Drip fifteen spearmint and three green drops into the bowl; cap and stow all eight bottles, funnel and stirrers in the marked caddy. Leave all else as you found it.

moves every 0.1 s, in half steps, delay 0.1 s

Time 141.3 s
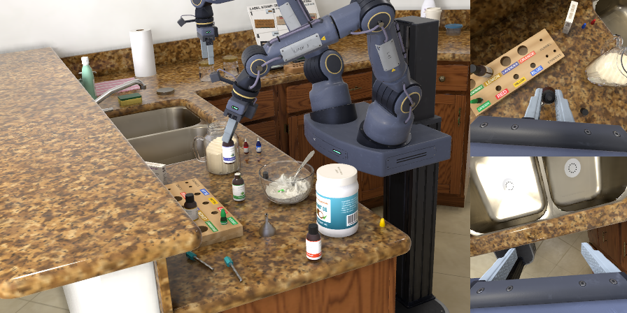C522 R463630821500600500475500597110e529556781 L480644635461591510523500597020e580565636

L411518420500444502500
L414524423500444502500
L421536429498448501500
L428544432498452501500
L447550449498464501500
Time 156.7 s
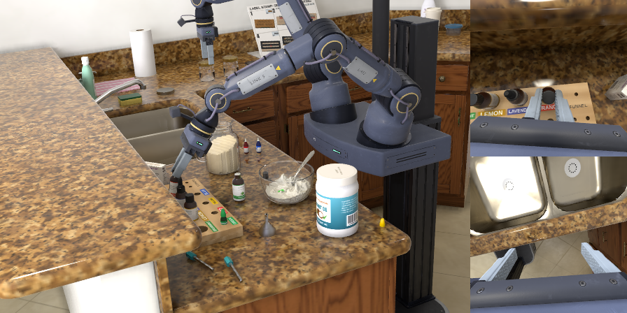C522 R463630821500600500475500597110e529556781 L447662624445582487477500597020e551583641

L506506501
L508504502
L508502500
L508502500
L504502499501500494500e496512491
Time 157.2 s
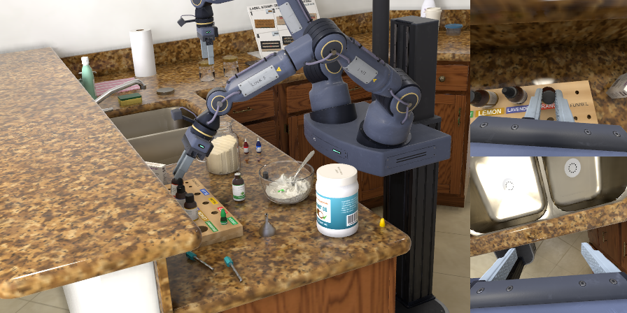C522 R463630821500600500475500597110e529556781 L448664625445582487477500597020e551582641

L500504498503500488500
L497504497503500486500
L496504499501500486500
L496504499501500486500
L497502497503500488500
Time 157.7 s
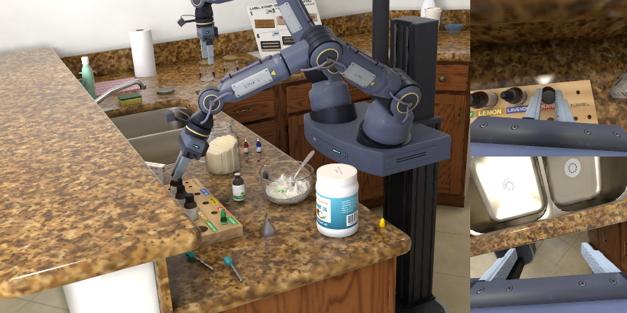C522 R463630821500600500475500597110e529556781 L446665624452587488477501597020e549587640

L497504497503500488500
L498506500502500490500
L500506500
L500504498
L502502499
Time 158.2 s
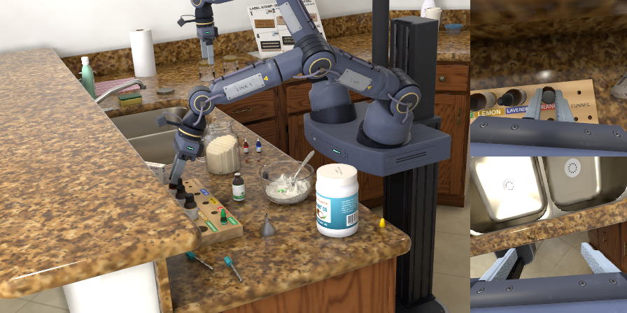C522 R463630821500600500475500597110e529556781 L445667624459591490477501597020e544592641

L502500500500500500500
hold
hold
L502500499500500500518
hold
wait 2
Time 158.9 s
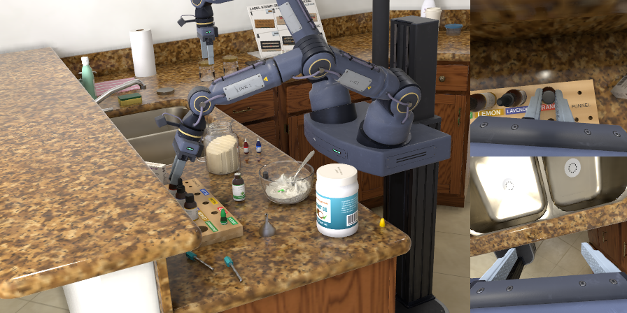C522 R463630821500600500475500597110e529556781 L445667624460591490477501597025e544593641

L502498500
hold
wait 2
L516446502
L526396504500500500503
L530368503
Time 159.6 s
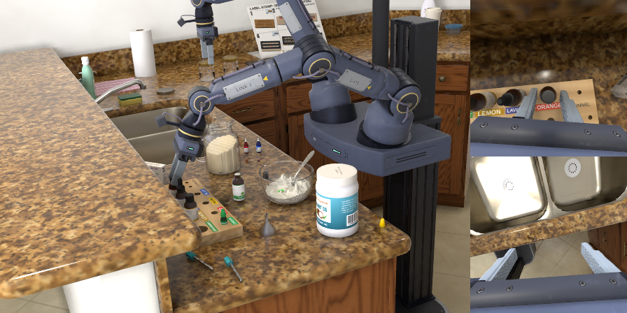C522 R463630821500600500475500597110e529556781 L446664624460591490477501597038e545591641

L532384498501502496500
L558410484502504492500
L592444470502504490496
L617476460503504488500
L624494459503504488500
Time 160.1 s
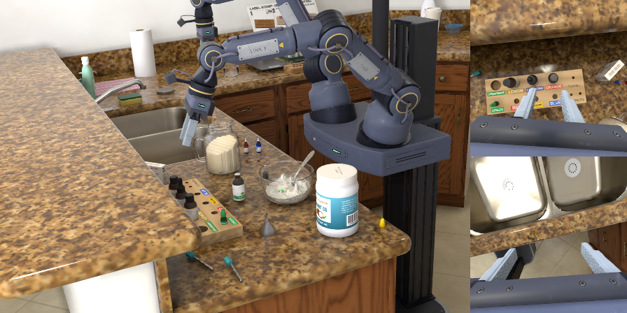C522 R463631821500600500475500597110e529556781 L459638621463593491479501598041e558576640

L627502456503504488506
L629502456503504488500
L629502456503504486500
L626500458503504488500
L628500458501504488500
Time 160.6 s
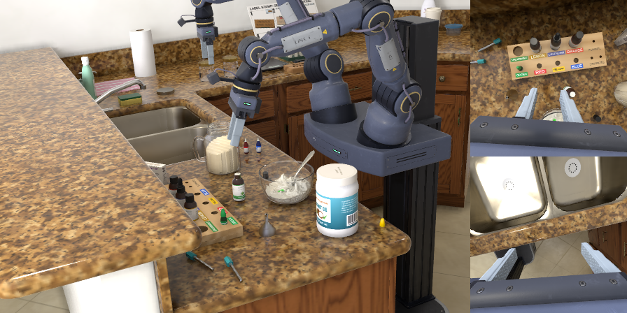C522 R464630821500600500475500597110e529556781 L491637610472596495483501599037e581565635

L628498460501504488500
L626500460501504488500
L621500461503504488500
L624500459503504486500
L622498459503504488500
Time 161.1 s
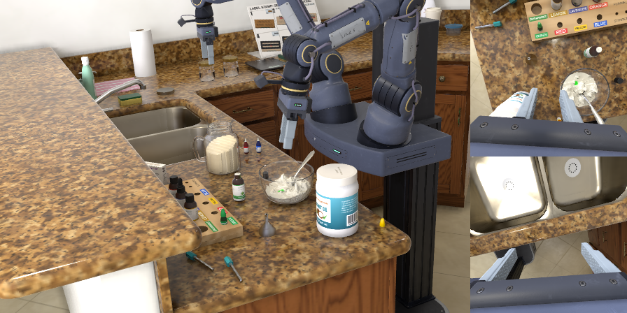C522 R464630821500600500475500597110e529556781 L523637600482598497487501599037e601558638

L624498459501506488500
L629496456501506488500
L626496458501504488500
L619502460501504488500
L613522460501504488500
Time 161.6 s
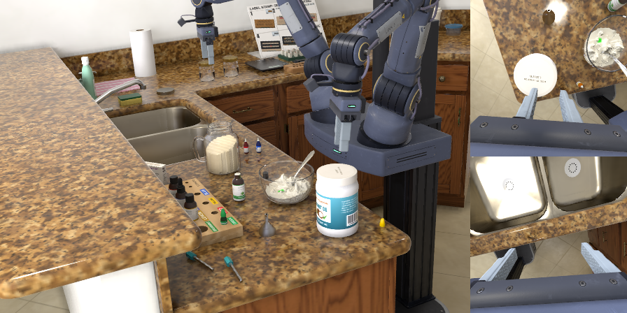C522 R464630821500600500475500597110e529556781 L555637588492600499492500600037e612555644

L602550464501504488500
L563586479500502492500
L527614492500502494500
L506624500
L504616501e480532448
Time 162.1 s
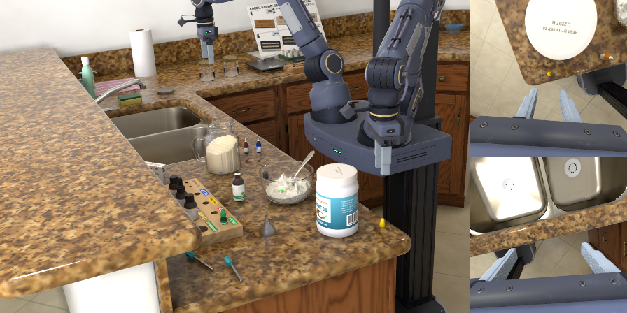C522 R464630821500600500475500597110e529556781 L575653581500600500495500600037e612557640

L502594500
L502572500
L500540500
hold
hold
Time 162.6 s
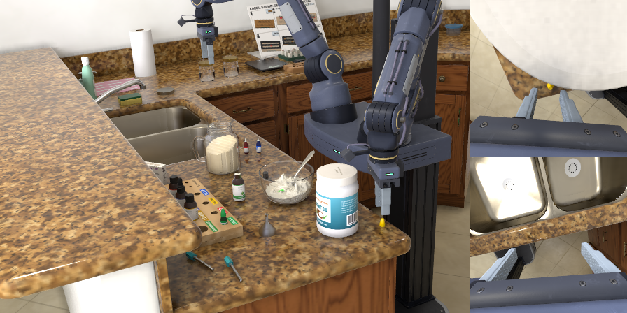C522 R464630821500600500475500597110e529556781 L576676581501600500495500600037e607564629

hold
L502498500
L502502500
L503512503
L503526505
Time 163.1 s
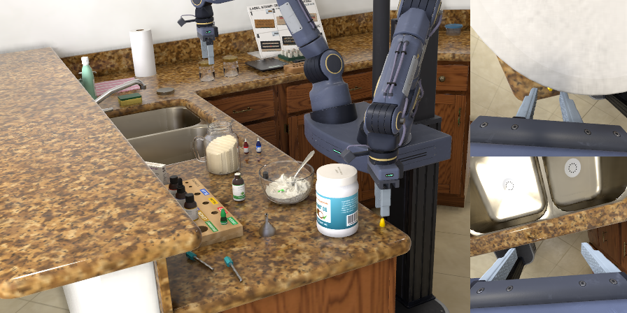C522 R464630821500600500475500597110e529556781 L576677581500600499495501600037e607564629

L502532507500498500500
L504534507
L505532505
L503530503
L502518500
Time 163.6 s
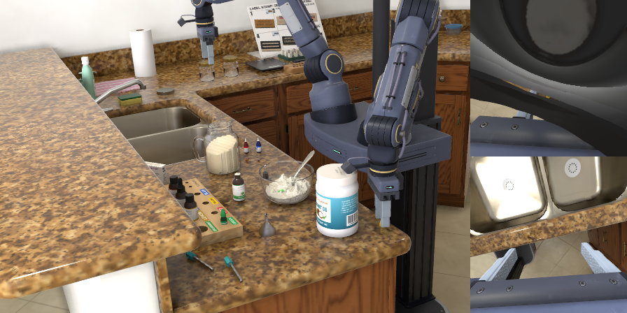C522 R464630821500600500475500597110e529556781 L576685582501600500494500600037e605567625

hold
L502500500500500502500
hold
hold
L502500500500500500463
hold
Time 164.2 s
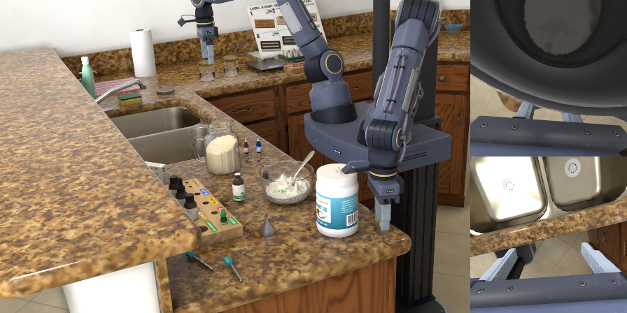C522 R464630821500600500475500597110e529556781 L576687582500600500494500600037e605568624

hold
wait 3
L502500500
hold
hold
L501466502
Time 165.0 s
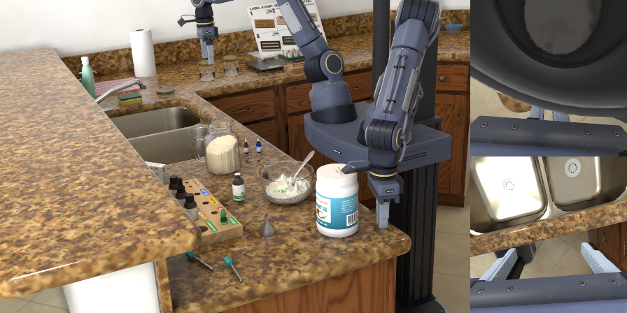C522 R464630821500600500475500597110e529556781 L576687582500600500494500600011e605568624

L501432502
L501414504
L501416504
L500418500
L500424498
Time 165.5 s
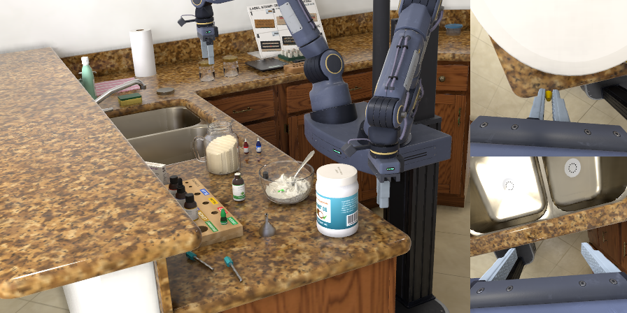C522 R464630821500600500475500597110e529556781 L576671583500600499494501600011e609561633

L500452498
hold
hold
L502500500
hold
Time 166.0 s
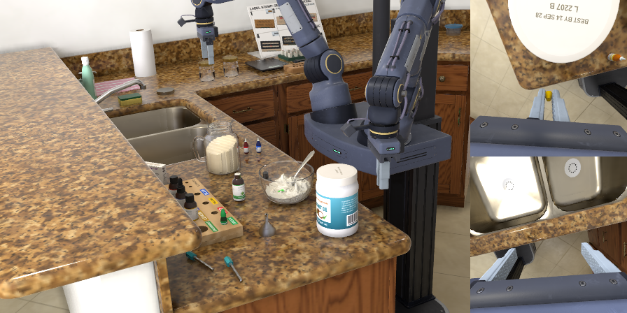C522 R464630821500600500475500597110e529556781 L576661582500600500494500600011e611559637

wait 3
L501500502
hold
hold
L502498500
B500496500
B500484500
B500470500
B499463500
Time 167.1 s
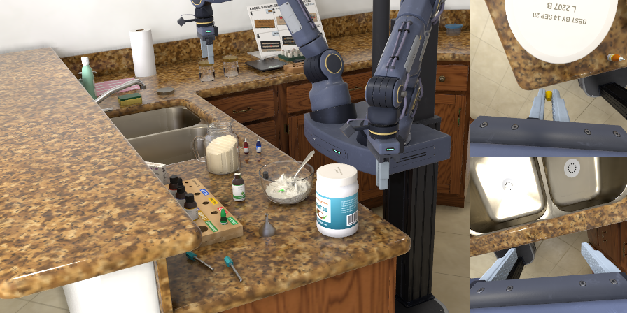C522 R463630822500600501475499597110e528556783 L575661584500600500494500600011e610559640

B499467500
B500482500
hold
hold
hold
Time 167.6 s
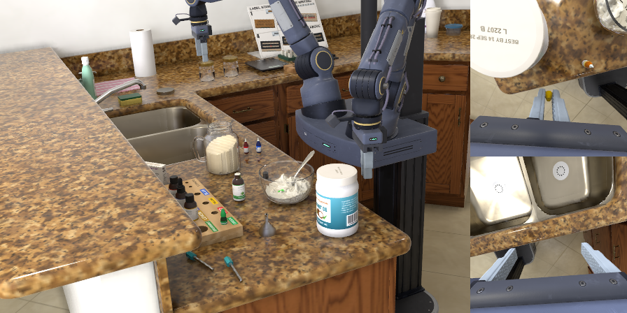C522 R457631835500600500475500597110e523556795 L570661597500600499494501600011e605559651

hold
hold
hold
hold
L498500508500468500500
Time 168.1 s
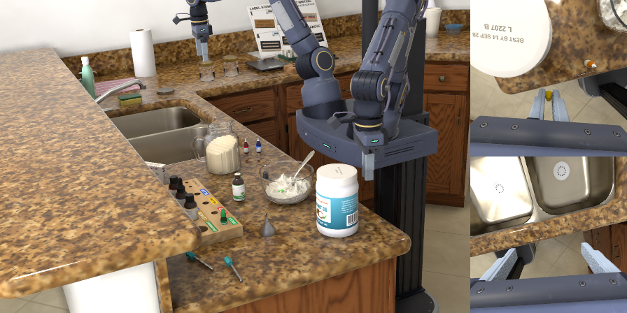C522 R458630835500600500475500597110e523556795 L570661596500600500494500600011e605559651

L491500518500436500500
L488500524500424500500
L490500522500424500500
L490500522500422500500
L490500524500420500500
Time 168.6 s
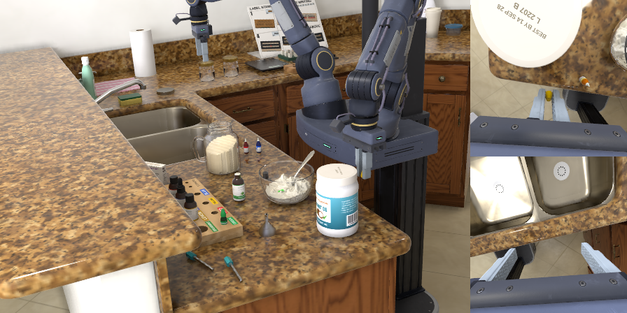C522 R458630834500600500475500597110e523556794 L568661600500600500447500585011e604558653

L490500524500420500500
L490500522500424500500
L490500522500422502500
L490500522500420502500
L490502522502422500500
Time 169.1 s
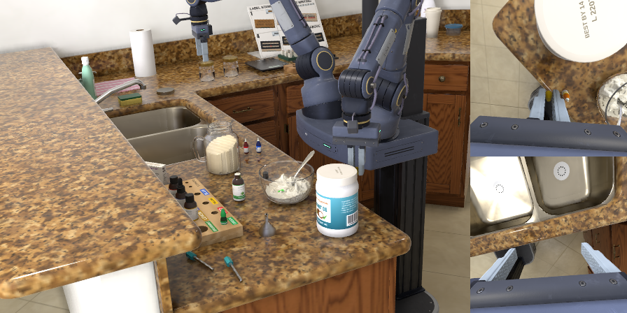C522 R458630834500600500475500597110e523556794 L565662606500600500404501529011e604556655

L490502522502422500500
L490504522500422500500
L490502522500422500500
L490502522500422500500
L490504522500422500500
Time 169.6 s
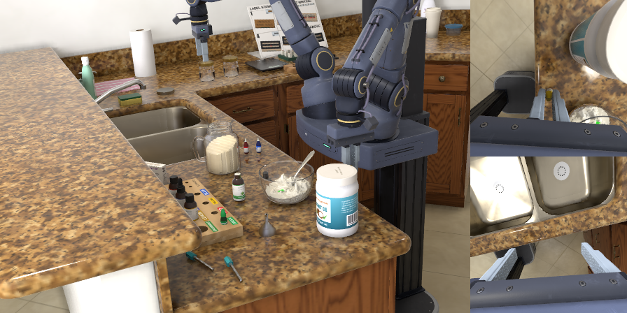C522 R458630834500600500475500597110e523556794 L562662612500600500409500459011e603555657

L490506522500422500500
L490510522500424500500
L490518524500440500500
L487526526500460500500
L492520516500478502500
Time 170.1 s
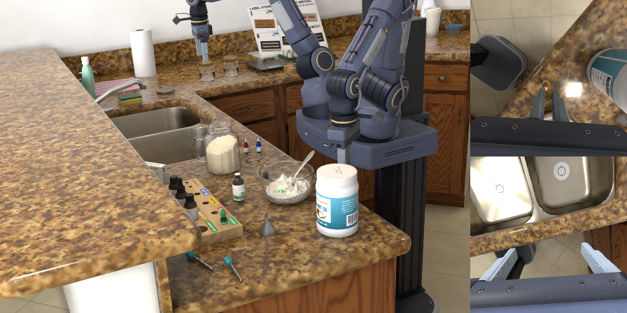C522 R458630834500600500475500597110e523556794 L558665617500600500452501412011e601555658

hold
hold
L502498500500500500500
hold
hold
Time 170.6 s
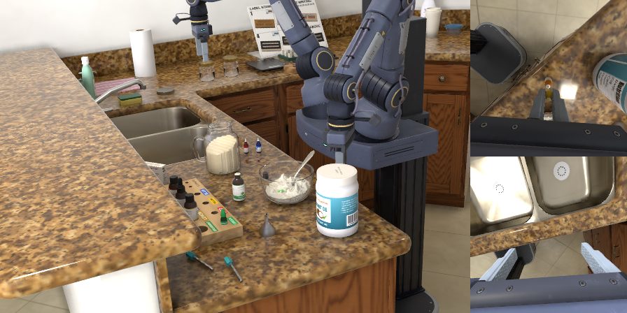C522 R458630834500600500475500597110e523556794 L557668619500600500461500408011e600555657

L501506502
L500510502
L500508500
hold
hold
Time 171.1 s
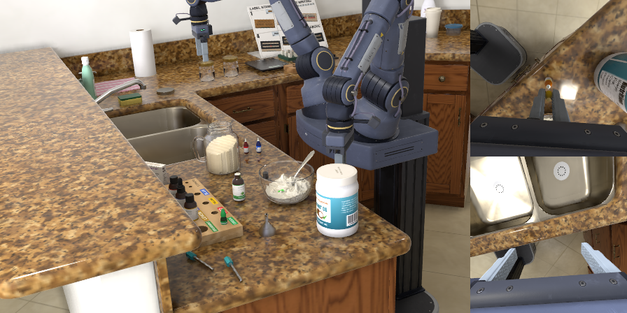C522 R458630834500600500475500597110e523556794 L557669620500600500461500408011e599556656

hold
L502502500
L502506500
L504510501
L504510501
L504510501
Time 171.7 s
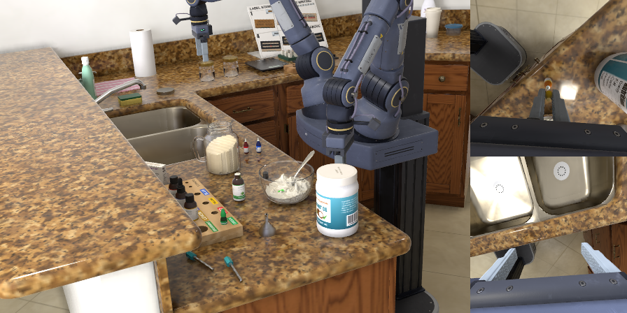C522 R458630834500600500475500597110e523556794 L557670620500600500461500408011e598556656

L502512500
L502512500
L502510500
L502508500
L502510500
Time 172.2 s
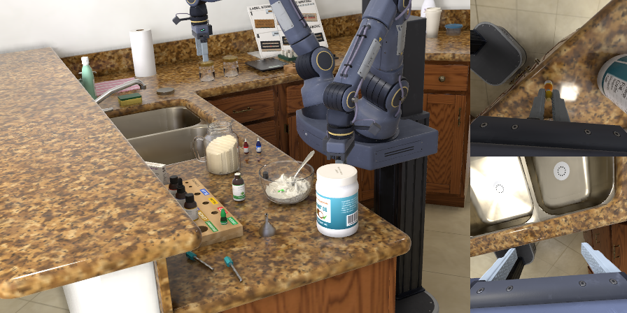C522 R458630834500600500475500597110e523556794 L557674620500600500461500408011e596557655

L502510500
L500510500
L500510500
L502510500
L502506500
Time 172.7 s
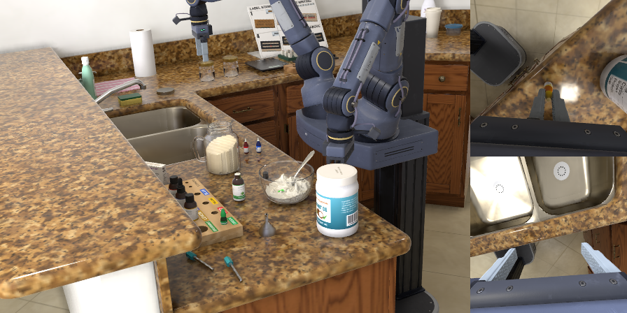C522 R458630834500600500475500597110e523556794 L557676620500600500461500408011e594558653

L502498500
hold
L502500500
hold
hold
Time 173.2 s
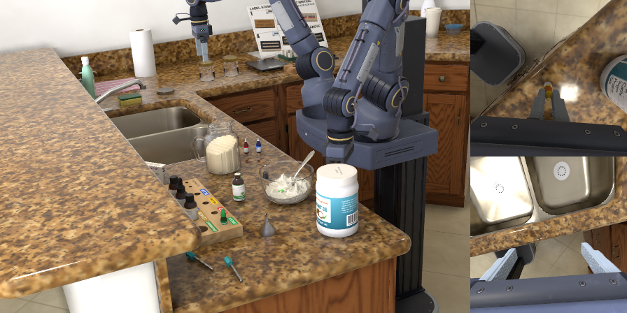C522 R458630834500600500475500597110e523556794 L557677619500600500461500408011e594558653

hold
L502498500500500500518
hold
hold
hold
hold
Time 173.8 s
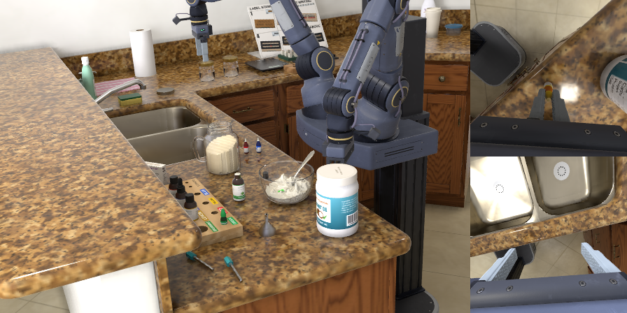C522 R458630834500600500475500597110e523556794 L557677620500600500461500408013e594558653

hold
hold
L502500500500474500500
L502500500500448500500
L500500500498436500500
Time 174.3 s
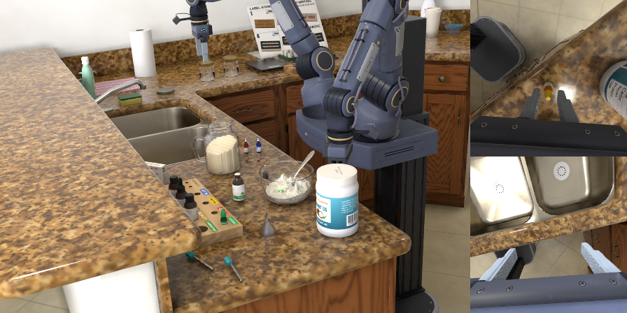C522 R458630834500600500475500597110e523556794 L557677620500600500473500404029e594558653

L500500502498440500500
L500502502500460500500
hold
hold
hold
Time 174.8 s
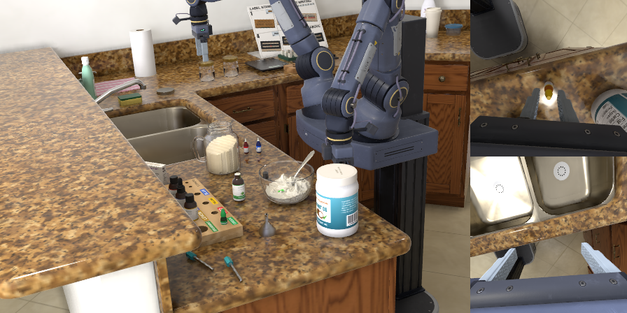C522 R458630834500600500475500597110e523556794 L556677620500600500508500400029e592558654

L502498500500500500471
hold
hold
hold
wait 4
L502500500500522500500
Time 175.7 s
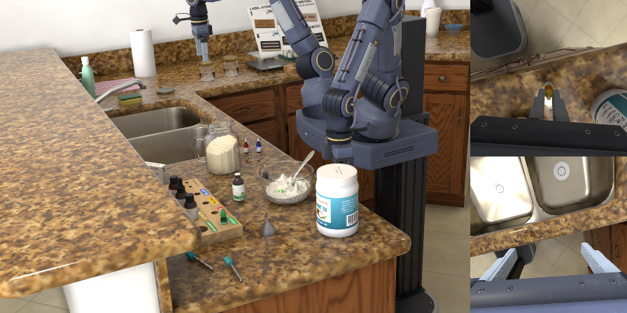C522 R458630834500600500475500597110e523556794 L556677620500600500508500400012e592558654

L502502500500560500500
L502506500500588500500
L502508500500596500500
L502506499500598500500
L502506499502600500500
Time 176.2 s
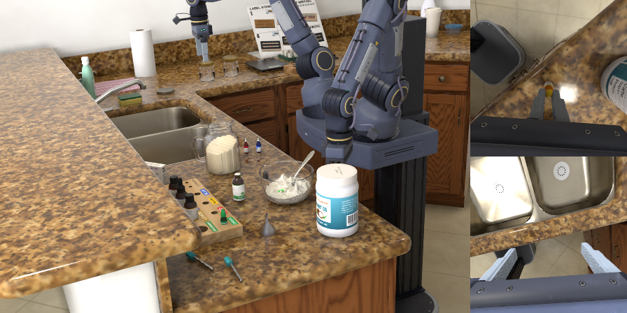C522 R458630835500600500475500597110e523556794 L556677620501600500456500410012e593558653

L502506499500598500500
L502506499500600500500
L502506499500598502500
L502504499500598500500
L500504498500600500500
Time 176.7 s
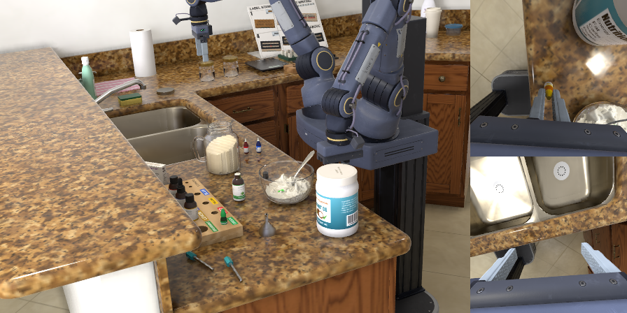C522 R458630835500600500475500597110e523557794 L557677620501600500402501478012e596559651

L500506498500602500500
L500506498500598502500
L502506500500598500500
L502506500500600500500
L502504500502598500500
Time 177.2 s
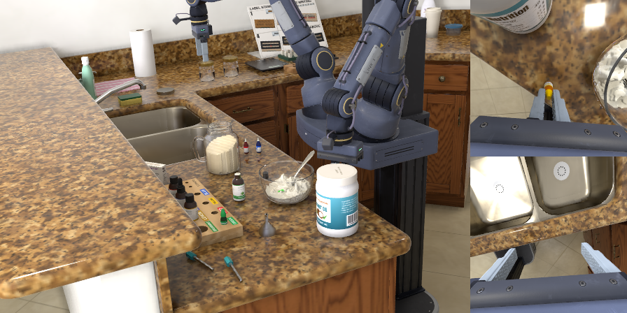C522 R458630835500600500475500597110e523556794 L557677619501600500422501563012e599560649

L502506500502600500500
L500506500500600500500
L500506502500598500500
L500506502500598500500
L501506502502598500500
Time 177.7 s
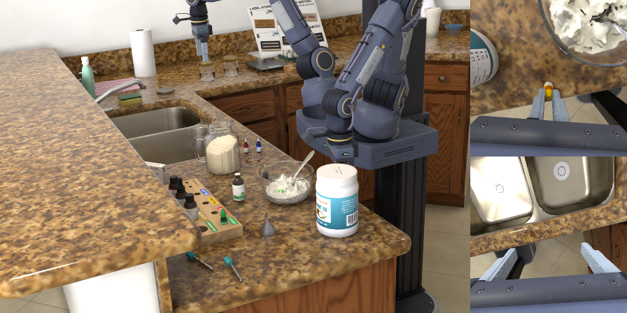C522 R458630834500600500475500597110e523556794 L557677619501600499500501600012e601561647

L501506502502600500500
L501506502502598500500
L501506502502598500500
L501506502502600500500
L501506502502598500500
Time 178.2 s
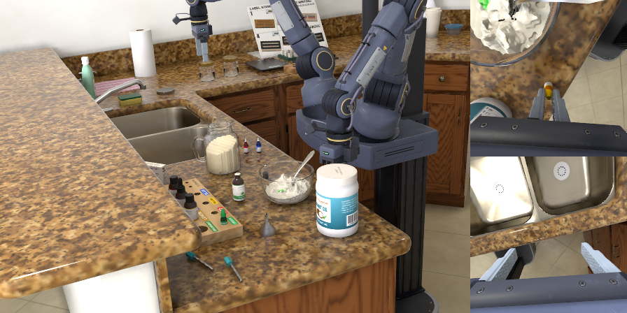C522 R458630834500600500475500597110e523556794 L556677619501600499578500563012e603562646

L503506503502590500500
L503506503500556500500
L503506505500520500500
hold
hold
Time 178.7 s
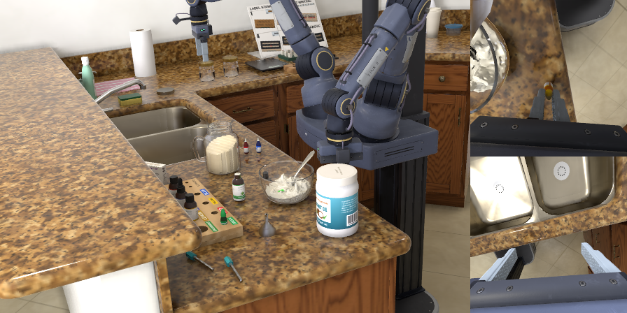C522 R458630834500600500475500597110e523556794 L556677619500600499600500508012e605563645

L503502503502500500517
L503498503
L503498503
hold
hold
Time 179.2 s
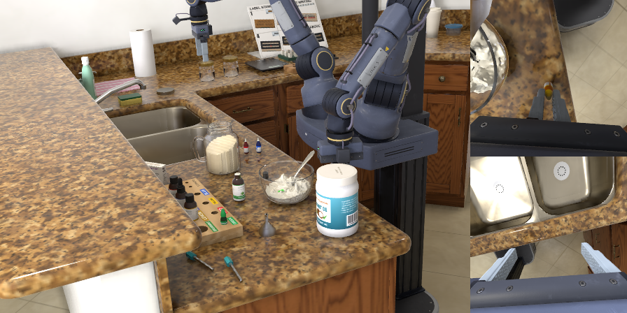C522 R458630834500600500475500597110e523556794 L556677620500600499600500507020e605563645

hold
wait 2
L502498500500454500500
L502498500500408500500
L502498500500386500500
L502500500500386498500
